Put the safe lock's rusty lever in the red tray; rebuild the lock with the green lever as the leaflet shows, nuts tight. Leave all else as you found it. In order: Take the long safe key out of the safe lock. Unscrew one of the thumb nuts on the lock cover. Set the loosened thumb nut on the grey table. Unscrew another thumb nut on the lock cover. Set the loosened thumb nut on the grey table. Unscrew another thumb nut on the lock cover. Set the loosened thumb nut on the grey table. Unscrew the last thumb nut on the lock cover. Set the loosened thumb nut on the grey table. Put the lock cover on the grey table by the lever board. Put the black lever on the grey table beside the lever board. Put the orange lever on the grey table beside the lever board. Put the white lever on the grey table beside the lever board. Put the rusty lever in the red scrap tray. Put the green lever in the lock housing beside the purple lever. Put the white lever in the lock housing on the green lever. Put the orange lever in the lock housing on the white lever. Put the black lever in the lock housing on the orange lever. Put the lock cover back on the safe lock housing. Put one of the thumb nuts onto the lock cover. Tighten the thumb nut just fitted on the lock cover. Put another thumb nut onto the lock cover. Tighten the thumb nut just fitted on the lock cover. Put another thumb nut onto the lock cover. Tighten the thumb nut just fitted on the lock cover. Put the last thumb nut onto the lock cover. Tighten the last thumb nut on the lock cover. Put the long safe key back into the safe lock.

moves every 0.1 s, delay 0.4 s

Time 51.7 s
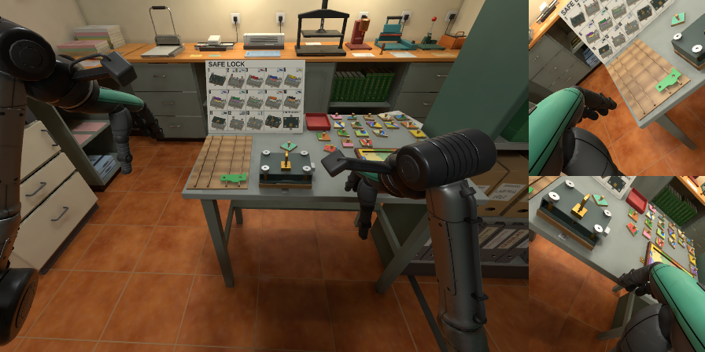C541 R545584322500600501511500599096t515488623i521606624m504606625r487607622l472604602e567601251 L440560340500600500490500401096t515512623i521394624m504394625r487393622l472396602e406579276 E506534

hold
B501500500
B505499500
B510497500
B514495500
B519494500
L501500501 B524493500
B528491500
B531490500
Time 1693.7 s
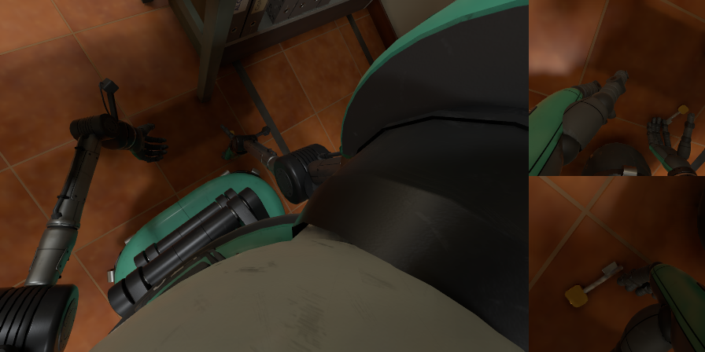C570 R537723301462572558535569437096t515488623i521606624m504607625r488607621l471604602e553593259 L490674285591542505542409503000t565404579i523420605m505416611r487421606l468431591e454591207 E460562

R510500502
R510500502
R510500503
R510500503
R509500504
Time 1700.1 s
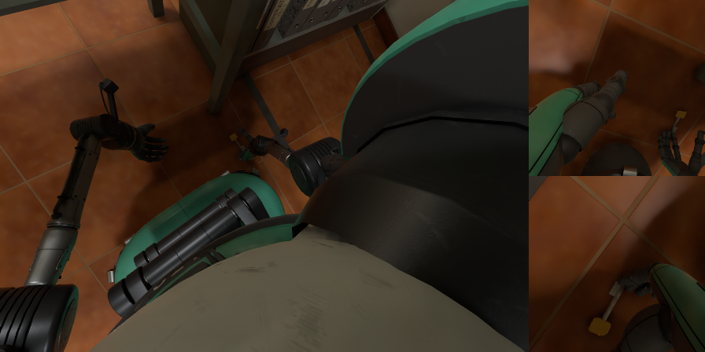C570 R555724301462573557536569437096t515488623i521606624m504606625r488607621l471604602e561592261 L490674284591542505542409503000t565404579i523420605m505416611r487421606l468431591e454591207 E460562

hold
hold
hold
hold
B501500500
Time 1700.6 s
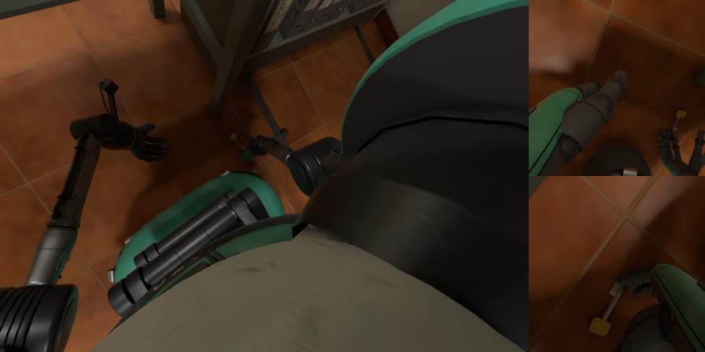C570 R555724301462572558536569437096t515488623i521606624m504606625r488607621l471604602e561592261 L490674284591542505542409503000t565404579i523420605m505416611r487421606l468431591e454591207 E460562

B503500500
B504500500
R500500500i499501499 B505500500
B506501500
Ri499502499 B507501500
B508500500
B509500500
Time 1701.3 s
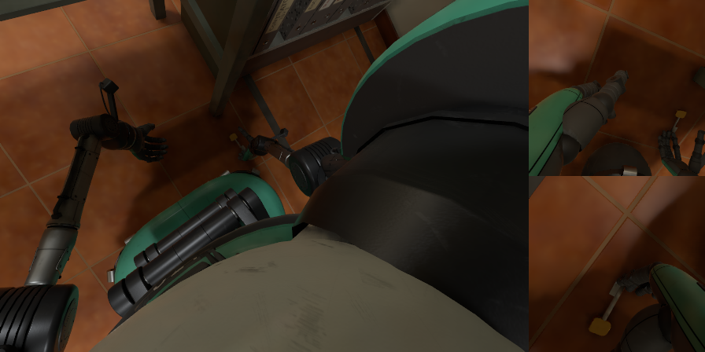C570 R555724301462572558536569437096t515488623i521605624m504606625r488607621l471604602e561592261 L490674284591542505542409503000t565404579i523420605m505416611r487421606l468431591e454591207 E460562

Ri499504498 B509501500
Ri499505498 B509501500
B510500500
B511500500
B511501500
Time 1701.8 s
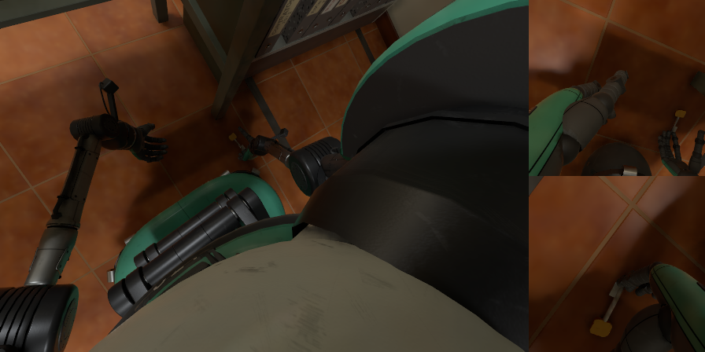C571 R554724301462572558536569437096t515488623i521604625m504606625r488607621l471604602e560592261 L490674284590542505542409503000t565404579i523420605m505416611r487421606l468431591e453591207 E460562

Ri500504498 B511501500
B511501500
B511500500
B510500500
B510501500
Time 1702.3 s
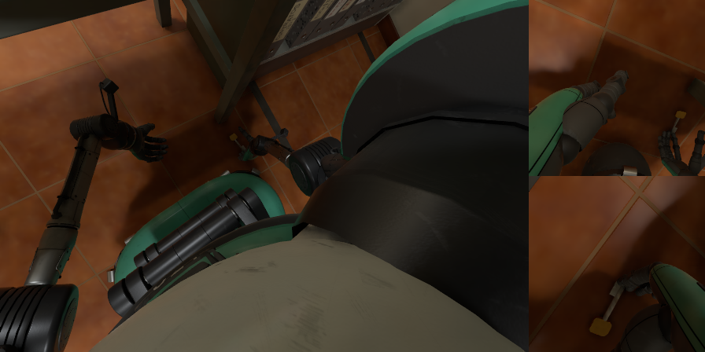C570 R555724301462573557536569437096t515488623i521605624m504607625r488607621l471604602e561592261 L490674284591542505542409503000t565404579i523420605m505416611r487421606l468431591e454591207 E460562

B510501500
B509500500
B508500500
Rm501499501 B507501500
B506501501
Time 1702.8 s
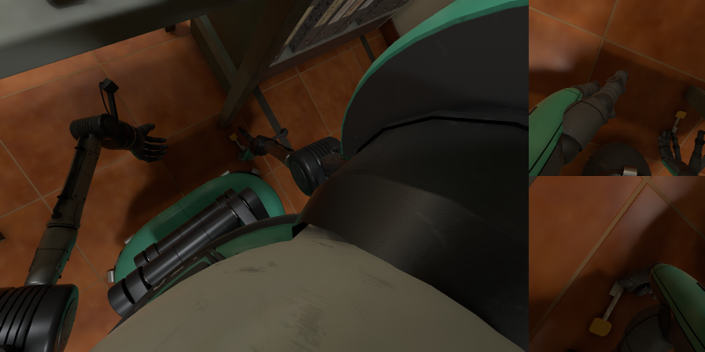C570 R555724301462572557536569437096t515488623i521605624m504607625r488607621l471604602e560592262 L490674285591542505542409503000t565404579i523420605m505416611r487421606l468431591e454591207 E460562

B505500500
Ri499505497 B504500500
B503500500
Ri499506497 B502500500
Rm501500500
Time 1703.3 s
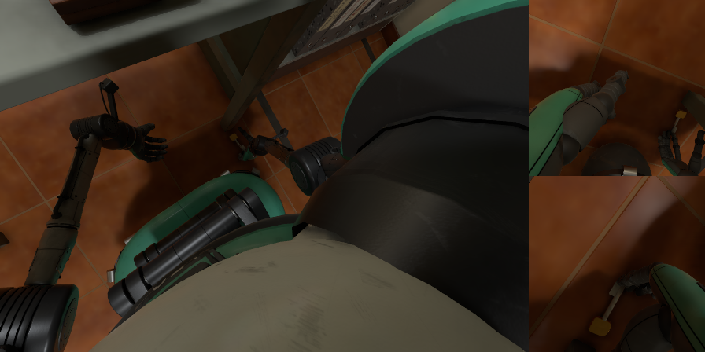C570 R555724301462573557536569437096t515488623i521605624m504606626r488607621l471604602e561592261 L490674285591542505542409503000t565404579i523420605m505416611r487421606l468431591e454591207 E460562

Ri500506497m501500499
Ri500507497
hold
Ri499506497
Ri499506497m500499500
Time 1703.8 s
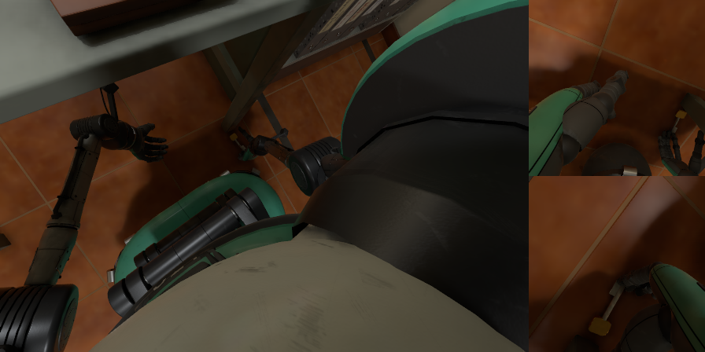C570 R555724301462572557536569437096t515488623i521606624m504606626r488607621l471604602e561592261 L490674285591542505542409503000t565404579i523420605m505416611r487421606l468431591e454591207 E460562

hold
hold
hold
R498499498
R497499497
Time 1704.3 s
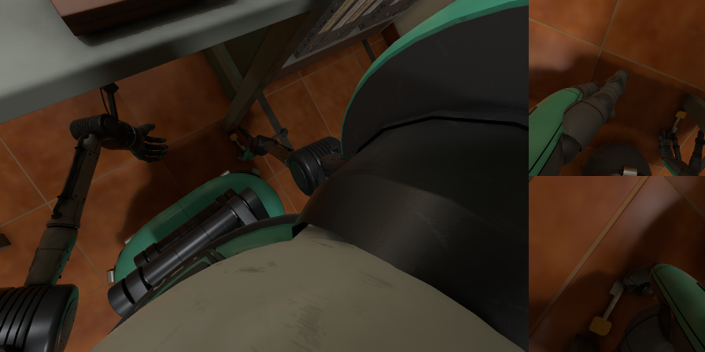C570 R555724301462572558536569437096t515488623i521607624m504607625r488607621l471604602e561592261 L490674285591542505542409503000t565404579i523420605m505416611r487421606l468431591e454591207 E460562

R497500497i500506497m501500501
R497500497
R496500497
R498500496
R501500495m500501500
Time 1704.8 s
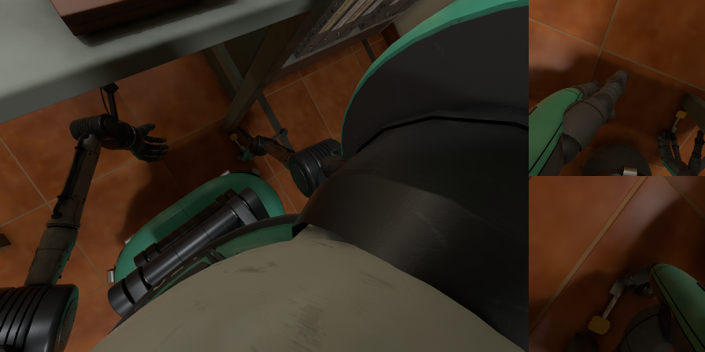C570 R554723301462572558536569437096t515488623i521608623m504606625r488607621l471604602e561592260 L490674285591542505542409503000t565404579i523420605m505416611r487421606l468431591e454591207 E460562

R504500493
R505499492i499505497m500501499
R504499493503500498500i499500500
R504499493505499495500i500498501
R503499497i501497501
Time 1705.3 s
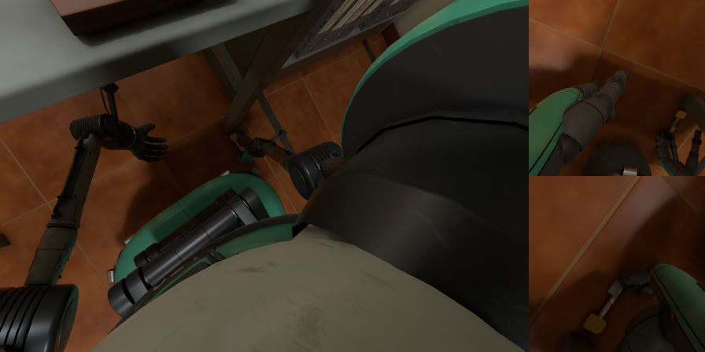C570 R553724299462572558536569437096t515488623i521609623m504606626r488607621l471604602e561592258 L490674285591542505542409503000t565404579i523420605m505416611r487421606l468431591e454591207 E460562

R503499501
R502500501
R501500501
hold
R500500501
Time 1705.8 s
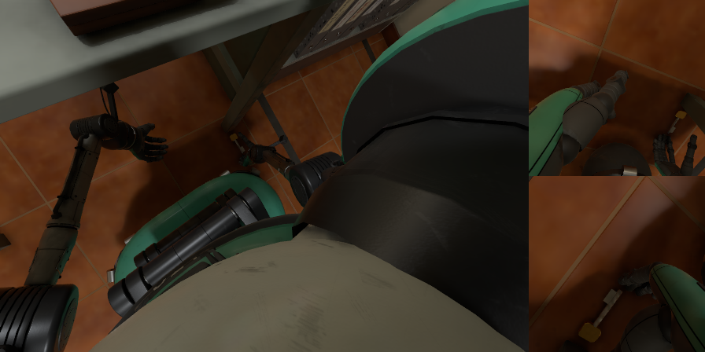C570 R556723296464571561539570441096t515488623i521606624m504607625r488607621l471604602e561592254 L490674285591542505542409503000t565404579i523420605m505416611r487421606l468431591e454591207 E460562

hold
hold
hold
hold
hold
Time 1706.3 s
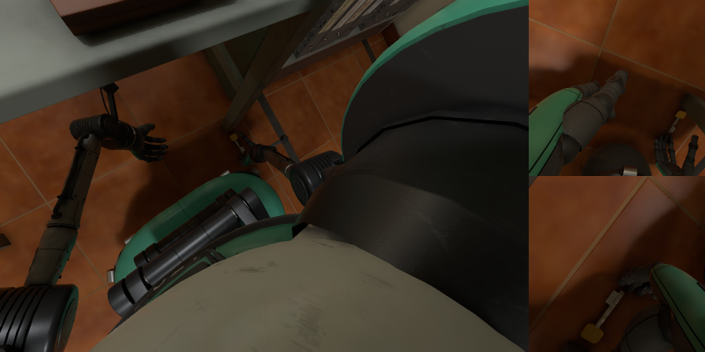C570 R556723297464571560539570440096t515488623i521606624m504607625r488607621l471604602e561592255 L490674285591542505542409503000t565404579i523420605m505416611r487421606l468431591e454591207 E460562

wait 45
R500500502
R499500504
R498500504
R498500503
R498500504
R497500506
R497500506
R497499505m499499501
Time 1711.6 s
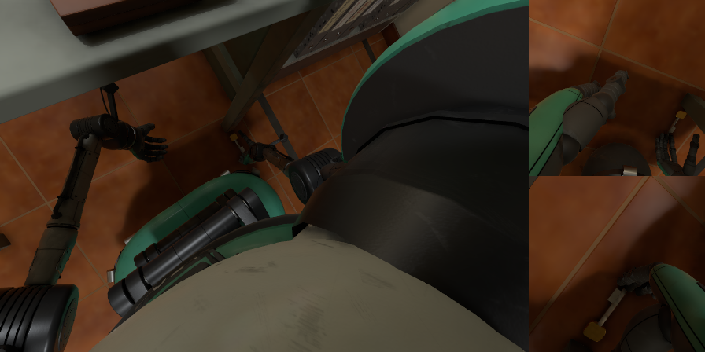C570 R555723298464571561539570440096t515488623i521606624m504607625r488607621l471604602e560592256 L490674285591542505542409503000t565404579i523420605m505416611r487421606l468431591e454591207 E460562

R498499504
R498500504
R498500504
R498500503m501500500
R498500503
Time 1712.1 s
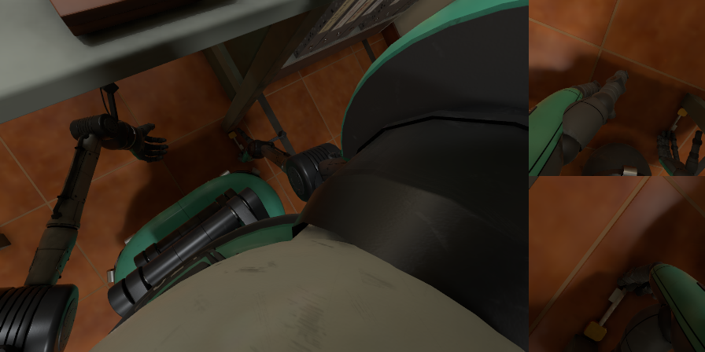C570 R554723301464571560539570440096t515488623i521606624m504607625r488607621l471604602e559592258 L490674285591542505542409503000t565404579i523420605m505416611r487421606l468431591e454591207 E460562

R498500503
R498500502501500500500
R498499502
R498498502502500501500
R499497501503500502500
